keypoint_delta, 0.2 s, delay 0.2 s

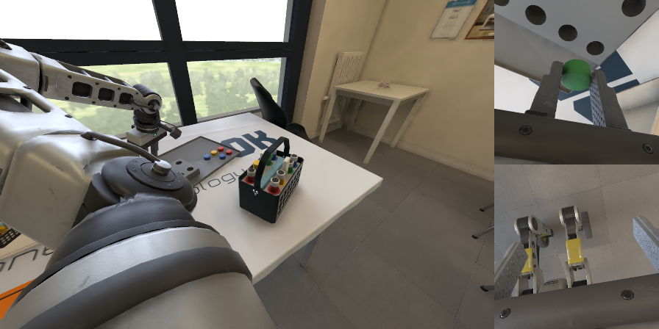R 369 144 -91, 0 100 0, 53 0 -85, 110. L -336 313 478, -32 94 10, -30 0 -95, 29. Base. Head 58 36. Camera 1192, 0 59 81, 100 0 0

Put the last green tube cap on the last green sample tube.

R500500500 L587460499509501517487501463 E500500
